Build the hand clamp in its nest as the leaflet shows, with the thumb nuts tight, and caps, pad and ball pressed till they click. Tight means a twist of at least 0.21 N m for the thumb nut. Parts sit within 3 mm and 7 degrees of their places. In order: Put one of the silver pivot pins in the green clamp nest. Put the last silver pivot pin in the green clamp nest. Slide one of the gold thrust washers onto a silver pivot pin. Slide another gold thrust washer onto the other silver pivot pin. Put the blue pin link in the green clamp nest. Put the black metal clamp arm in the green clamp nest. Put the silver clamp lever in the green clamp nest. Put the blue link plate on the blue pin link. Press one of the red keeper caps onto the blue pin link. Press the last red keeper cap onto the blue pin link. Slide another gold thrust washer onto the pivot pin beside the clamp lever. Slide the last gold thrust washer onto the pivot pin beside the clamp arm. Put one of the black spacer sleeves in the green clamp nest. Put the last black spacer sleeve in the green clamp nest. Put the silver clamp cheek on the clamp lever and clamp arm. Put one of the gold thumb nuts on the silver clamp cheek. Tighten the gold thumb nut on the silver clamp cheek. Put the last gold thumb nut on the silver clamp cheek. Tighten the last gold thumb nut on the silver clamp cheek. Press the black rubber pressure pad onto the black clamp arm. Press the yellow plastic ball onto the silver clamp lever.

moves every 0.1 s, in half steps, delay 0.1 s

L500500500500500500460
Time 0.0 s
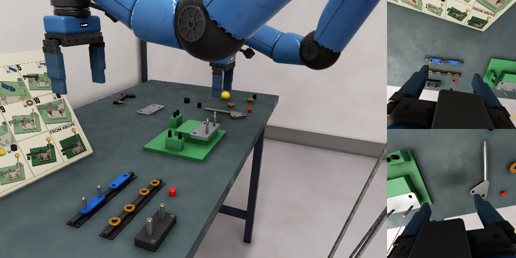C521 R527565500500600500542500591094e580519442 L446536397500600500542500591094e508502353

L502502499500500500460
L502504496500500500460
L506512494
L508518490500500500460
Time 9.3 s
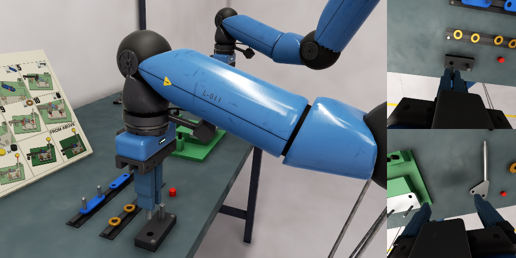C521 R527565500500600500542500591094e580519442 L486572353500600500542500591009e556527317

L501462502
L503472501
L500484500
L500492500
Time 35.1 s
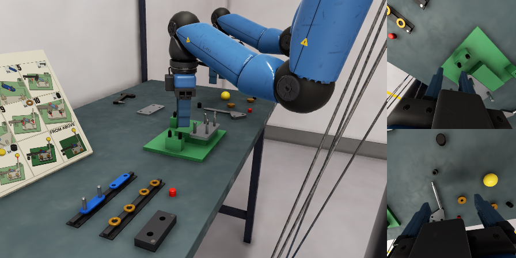C521 R526565547500600500542500591094e579519489 L495568431500600501483499599036e548526375

L467502421498466501500
L469500423500466500500
L470502422500466500500
L471504419498466501500
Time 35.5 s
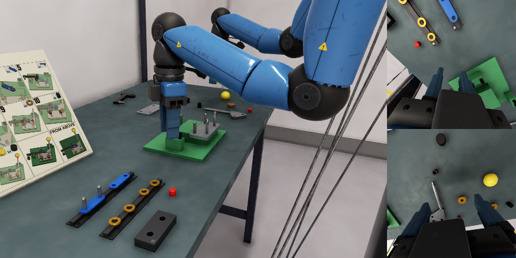C521 R526565547500600500542500591094e579519489 L488568414500600501458499591036e551527369

L470506417498466501500
L470504417498466501500
L468502418497466499500
L466500422500466500500
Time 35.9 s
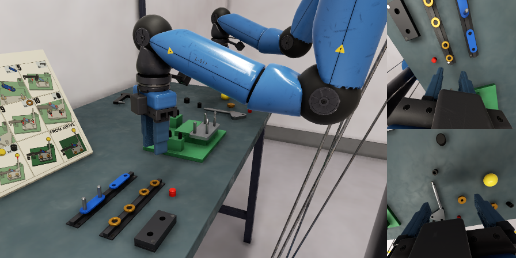C521 R526565547500600500542500591094e579519489 L482569395500600501436499577036e554527365

L465502425500466500500
L467506424498466501500
L472514428498466501500
L476526434498468501500
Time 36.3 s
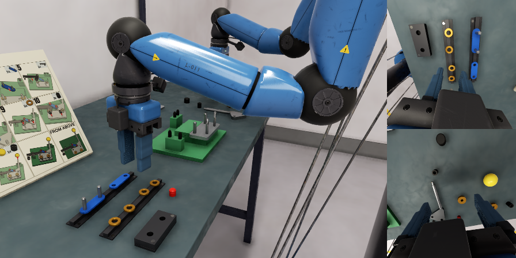C521 R526565547500600500542500591094e579519489 L474570378500600501418499557036e552527364

L479536447498474501500
L480540455498482501500
L484536465
L489532472500498500500
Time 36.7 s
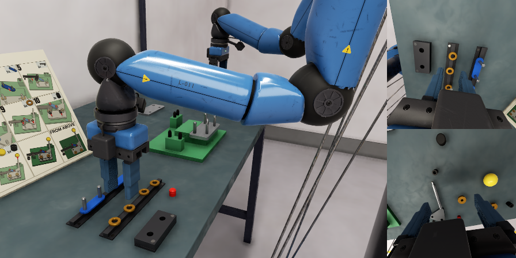C521 R526565547500600500542500591094e579519489 L470578367500600500409500542036e550527363

L493524478
L495518484
L495512489498500501500
L497506492
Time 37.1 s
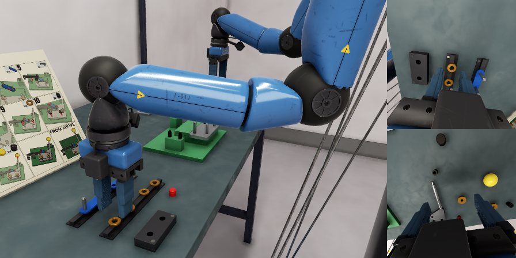C521 R526565547500600500542500591094e579519489 L468583362500600500409500542036e549527363

hold
L500500500
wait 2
L502504499
L502508499
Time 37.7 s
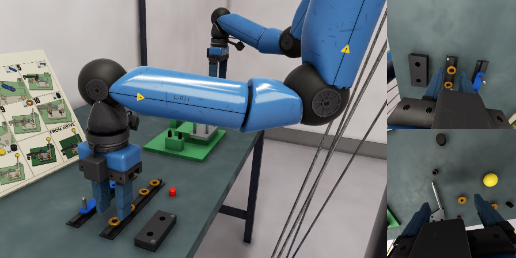C521 R526565547500600500542500591094e579519489 L468584362500600500409500542036e548527363

L500514500
L498516501
L500518500
L500518500
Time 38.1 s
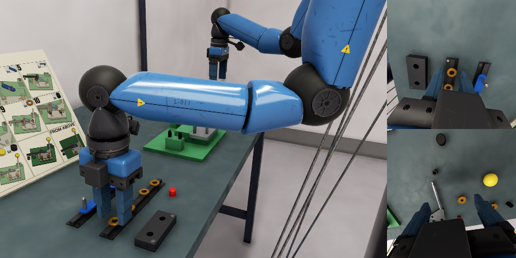C521 R526565547500600500542500591094e579519489 L468587362500600500409500542036e548527363

L500514500
L500510500
hold
hold
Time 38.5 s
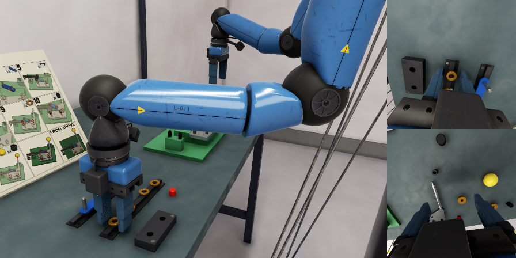C521 R526565547500600500542500591094e579519489 L468590362500600500409500542036e548527363

hold
L502500499500500500497
L502500499500500500497
hold
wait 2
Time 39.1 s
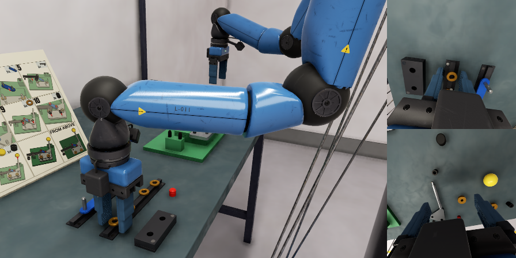C521 R526565547500600500542500591094e579519489 L468590362500600500409500542034e549527363

L500500500500500500497
hold
L500498500500500500497
hold
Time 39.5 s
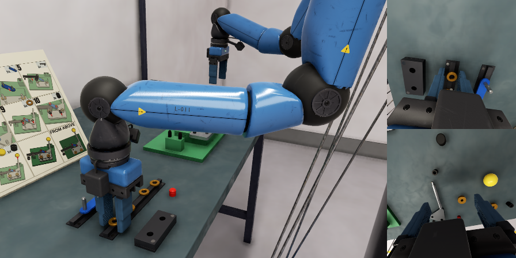C521 R526565547500600500542500591094e579519489 L468590362500600500409500542027e548527363

L500500500500500500497
hold
L500500500500500500497
hold
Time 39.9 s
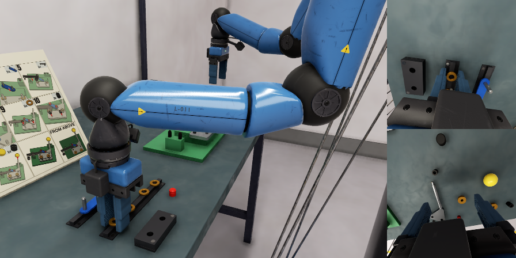C521 R526565547500600500542500591094e579519489 L468590362500600500409500542022e548527363

L500498500500500500497
hold
L500500500500500500497
L500500500500500500497
L500500500500500500497
L500500500500500500497
L500500500500500500497
L500498500500500500497
L500496500500500500497
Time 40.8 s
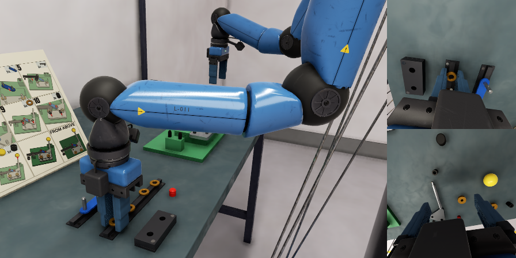C521 R526565547500600500542500591094e579519489 L468590362500600500409500542021e548527363

L500494500500500500497
L500488500500500500497
L500480500500500500497
L501470502500502500497
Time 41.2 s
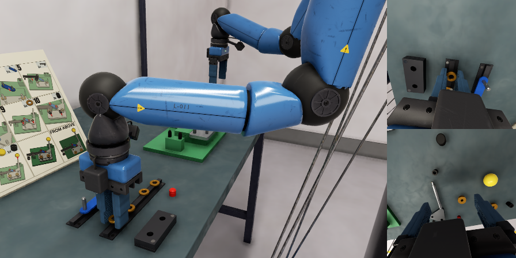C521 R526565547500600500542500591094e579519489 L468589362500600500409500542021e548527363

L501458504500504500497
L503452512500510500497
L511450524500516500500
L520456542500520500500
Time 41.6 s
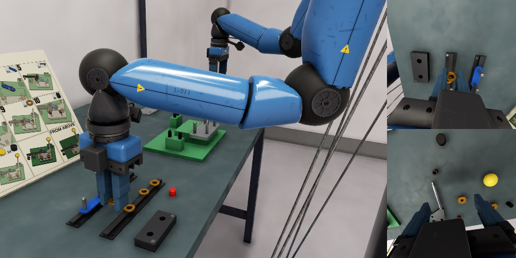C521 R526565547500600500542500591094e579519489 L469579364499600500412500547021e549527363

L527468563502522499500
L530478576501526497500
L531486580500526500500
L529488581500526500500
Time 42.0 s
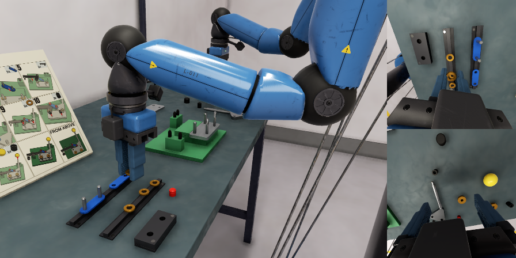C521 R527565547500600500542500591094e579519489 L474573376500600500420500560021e552527364

L529488581502526499500
L529486581502526499500
L528488582502526499500
L529490584502526499500
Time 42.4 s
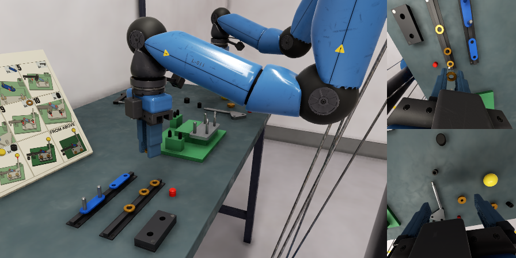C521 R526565547500600500542500591094e579519489 L481569396500600499436500576021e553527365

L533492584502526499500
L536490584500526500500
L535488582500526500500
L532490582502528499500
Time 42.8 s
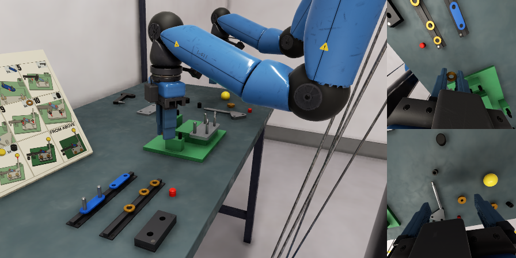C521 R526565547500600500542500591094e579519489 L488567415499600499452500588021e551527368

L532494582502528499500
L531496585502526499500
L534496588502526499500
L535498587500526500500
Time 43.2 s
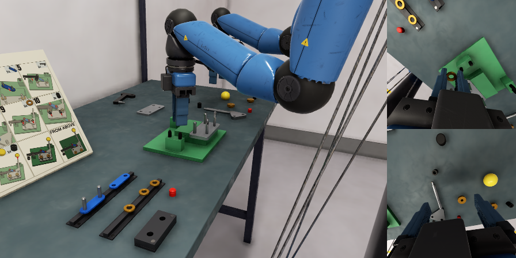C521 R526565547500600500542500591094e579519489 L495566433500600499471500596021e548526375

L535500582500526500500
L534500578502526499500
L533496576502526499500
L532496570502524499500
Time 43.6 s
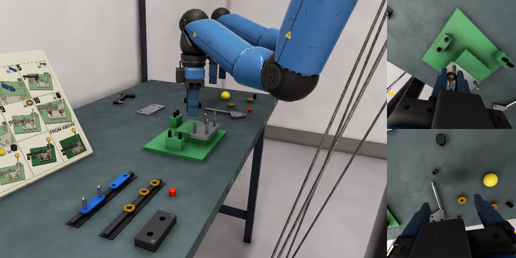C521 R526565547500600500542500591094e579519489 L503566451500600499491501600021e545524384

L533498565502520499500
L530500557500516500500
L525502548500512500500
L519502540503508501500
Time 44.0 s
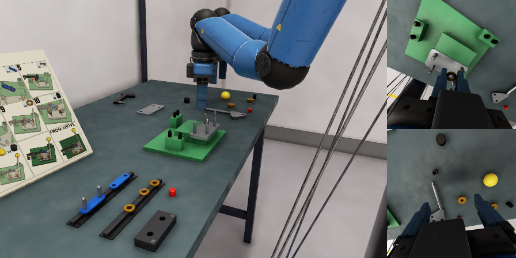C521 R526565547500600500542500591094e579519489 L509566465500600499506501600021e544521394

L514502532
L510502522500500500497
L505500516500500500497
L503498508500500500497
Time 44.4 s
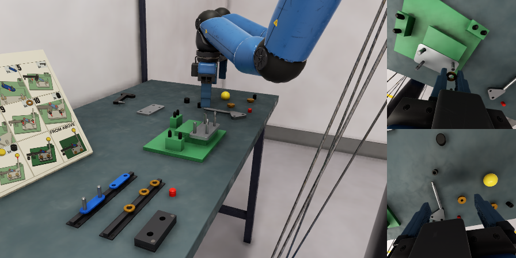C521 R526565547500600500542500591094e579519489 L512566472499600500508500600021e544519399

L501500502500500500497
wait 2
L501500497500500500497
L502500499500500500497
L500500500500500500497
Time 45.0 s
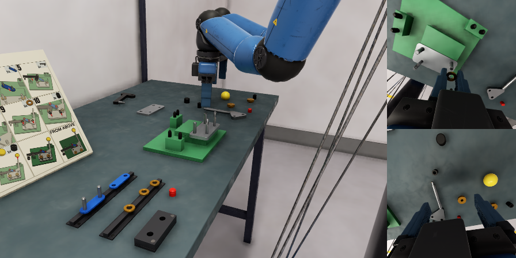C521 R526565547500600500542500591094e579519489 L512567472499600500508500600021e544518399

L500498500500500500497
hold
L500500500500500500497
L500502500500500500497
L500506500500500500497
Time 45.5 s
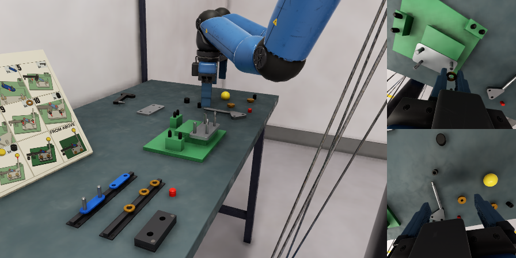C521 R526565547500600500542500591094e579519489 L512567472499600500508500600021e544518399

L499512498500500500497
L499518498
L498520501
L498520501
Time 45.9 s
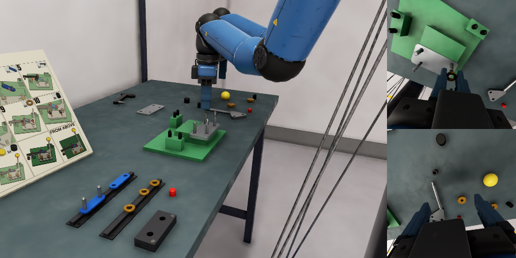C521 R526565547500600500542500591094e579519489 L512569472500600500508500600021e544518399

L500518500
L503514501500500500497
L503508501500500500497
hold
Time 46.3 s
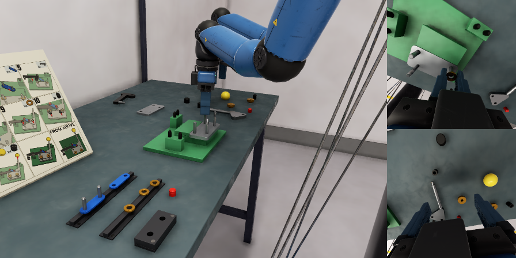C521 R526565547500600500542500591094e579519489 L512573472500600499508501600021e544518399

L500500500500500500497
hold
L500500500500500500497
L502500499500500500497
L503498498500500500497
L503500498500500500497
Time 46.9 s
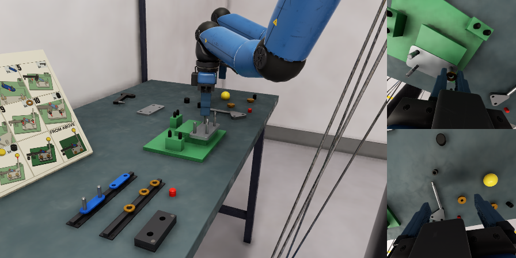C521 R526565547500600500542500591094e579519489 L512574473500600499508501600021e544518399

L501502497500500500497
L499504498
L497504499
L498504501
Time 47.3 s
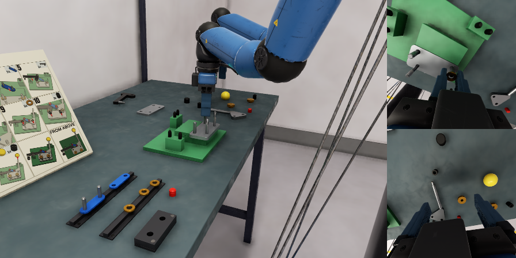C521 R526565547500600500542500591094e579519489 L513574472500600499508501600021e544519399

L498504501500500500497
L500504500500500500497
L500506500500500500497
L499508498500500500497
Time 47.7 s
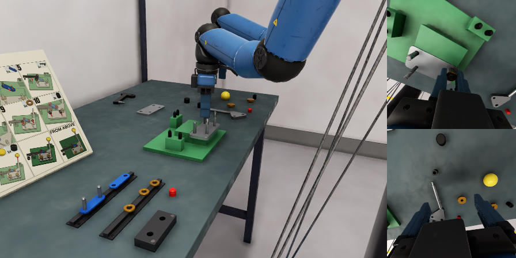C521 R526565547500600500542500591094e579519489 L512575472500600499508501600021e544519399

L499510498500500500497
L500510500
L501508502500500500497
L501508502501500502497
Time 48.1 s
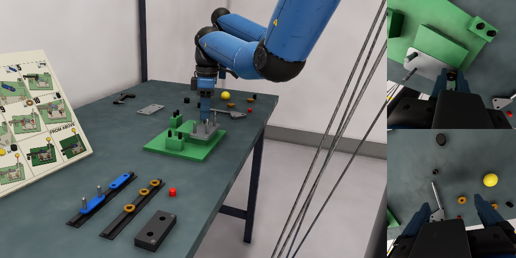C521 R526565547500600500542500591094e579519489 L512578472500600499508501600021e544518399

L500508500503500501497
L502508499502500499497
L502508499
L502508499
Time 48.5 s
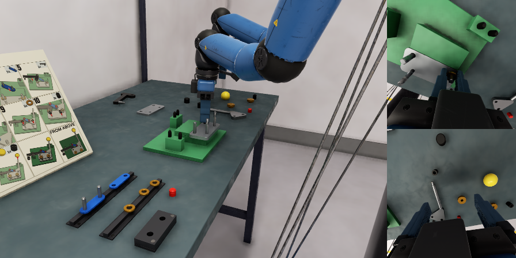C521 R526565547500600500542500591094e579519489 L512579472500600500508500600021e544519399

L500504500500500500497
L500500500500500500497
hold
L500500500500500500497
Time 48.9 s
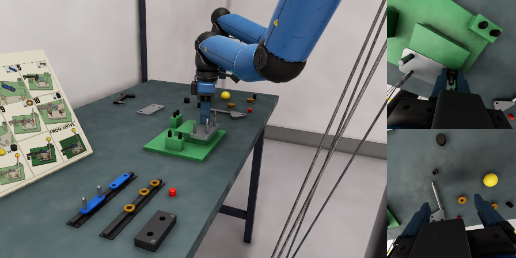C521 R526565547500600500542500591094e579519489 L512581472500600500508500600021e544519399

L500500500500500500497
L500498500500500500511
hold
hold
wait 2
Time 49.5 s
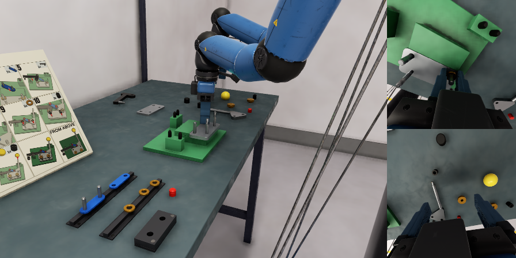C521 R526565547500600500542500591094e579519489 L512580472500600500508500600023e544519399

hold
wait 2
L502496499500500500503
L503490501
L501478502
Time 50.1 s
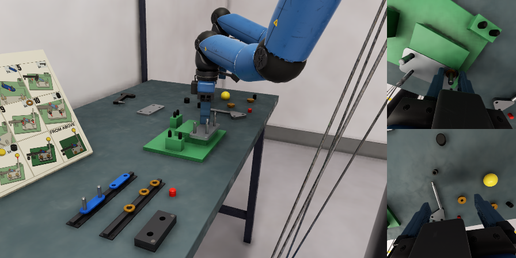C521 R526565547500600500542500591094e579519489 L512580472500600500508500600032e544519399

L500466500
L501456497500494500500
L498450489500488500500
L486454468500484500500
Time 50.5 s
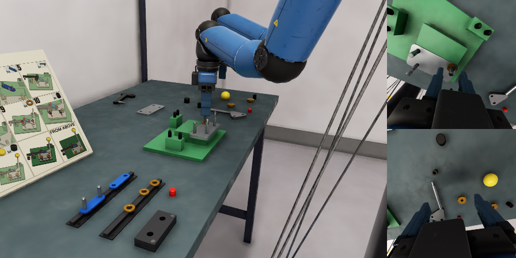C521 R526565547500600500542500591094e579519489 L512572472500600500505500600035e544519399

L476466444498478501500
L470486424498472501500
L464500411500470500500
L463506410499470498500
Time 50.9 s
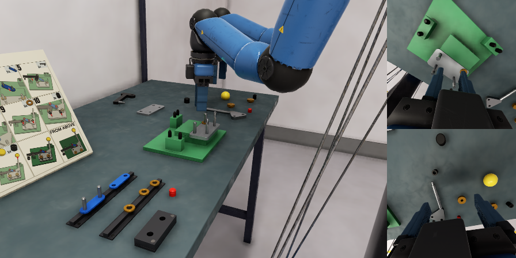C521 R527565547500600500542500591094e579519489 L508566461499600500490500599035e545522391

L465504410499470498500
L465502410500470500500
L463502410498470501500
L464504411498470501500
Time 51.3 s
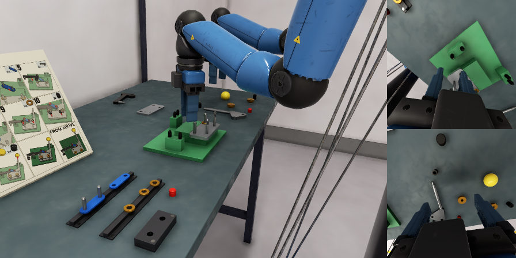C521 R526565547500600500542500591094e579519489 L499567439500600501465499594035e547525379

L467506414498470501500
L469506415498468501500
L467504416500468500500
L466504415500470500500
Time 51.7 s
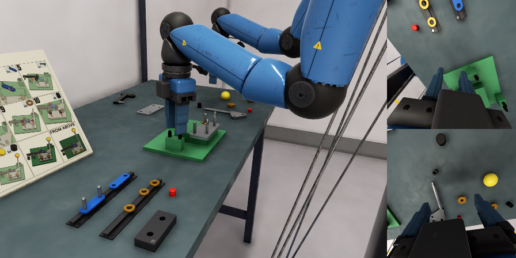C521 R526565547500600500542500591094e579519489 L492568420500600500443500582035e551527370

L466506412498470501500
L466506412498470501500
L465506413498470501500
L465508413498470501500
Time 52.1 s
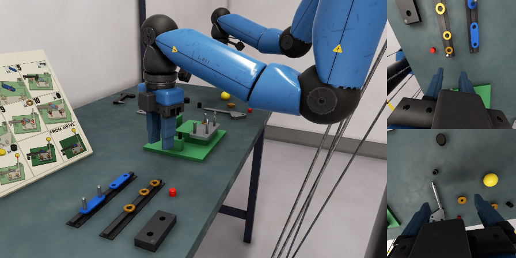C521 R526565547500600500542500591094e579519489 L485569403500600501428500569035e554527365

L467512416500472500500
L471526423500472500500
L473540434498474501500
L479546447498480501500
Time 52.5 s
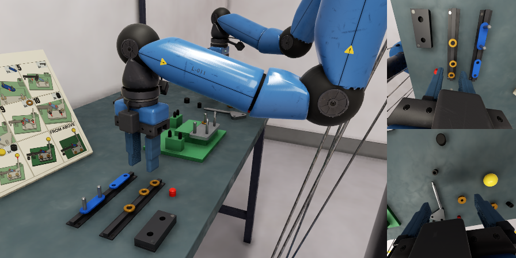C521 R526565547500600500542500591094e579519489 L478573383500600501413500549035e555527364

L484544458498488501500
L488536467498494501500
L491528475
L495520484
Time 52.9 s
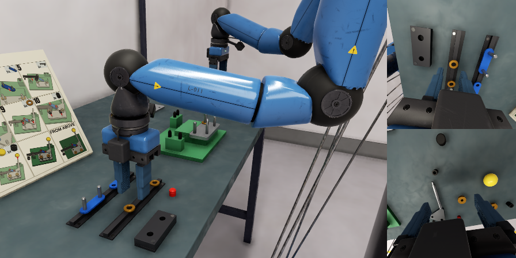C521 R526565547500600500542500591094e579519489 L474582374500600500409500541035e554527363

L496512491
hold
hold
hold
L497506499
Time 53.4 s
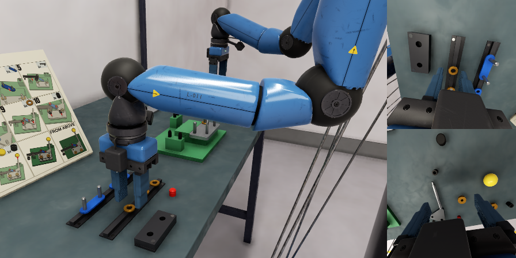C521 R526565547500600500542500591094e579519489 L474585372500600500409500542035e554527363

L497512499
L497518499
L497522499
L496520501
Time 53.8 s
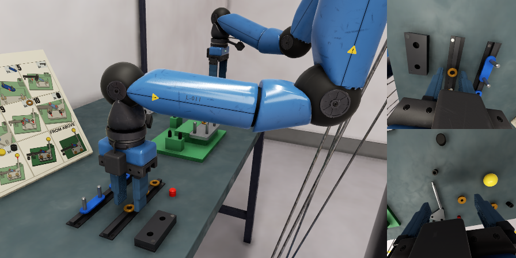C521 R526565547500600500542500591094e579519489 L473587372500600500409500542035e553527363

L496514501
L498506501
hold
hold
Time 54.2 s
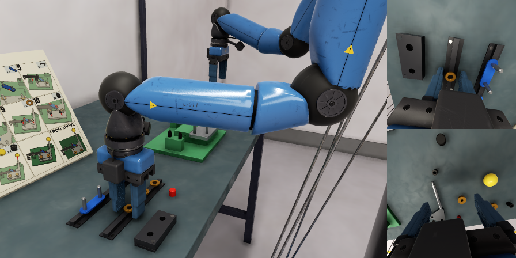C521 R526565547500600500542500591094e579519489 L472591372500600500409500542035e552527364

hold
L500500500500500500497
L500500500500500500497
hold
L500498500500500500497
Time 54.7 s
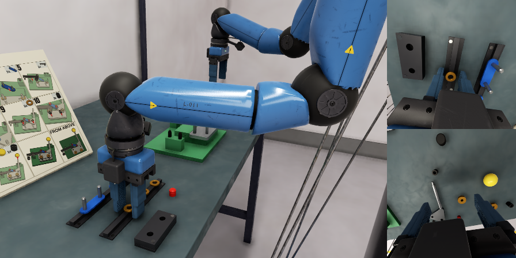C521 R526565547500600500542500591094e579519489 L472591372499600500409499542032e552527363

hold
L500500500500500500497
hold
L500500500500500500497
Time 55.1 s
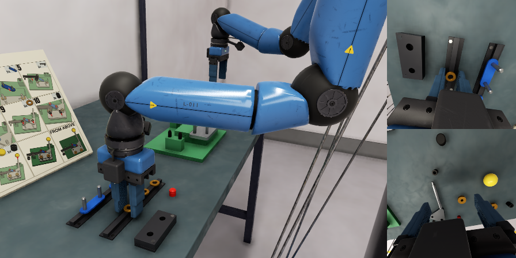C521 R526565547500600500542500591094e579519489 L472591372500600500409500542027e552527364

hold
L500500500500500500497
hold
L500500500500500500497
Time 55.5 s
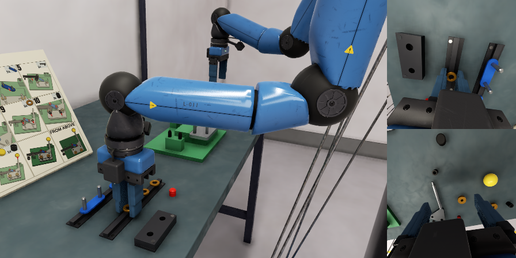C521 R526565547500600500542500591094e579519489 L472591372500600500409500542021e552527364

hold
L502500499500500500497
L502500499500500500497
L500500500500500500497
L500500500500500500497
L500500500500500500497
L500500500500500500497
L500496500500500500497
L500492500500500500497
L500484500500502500497
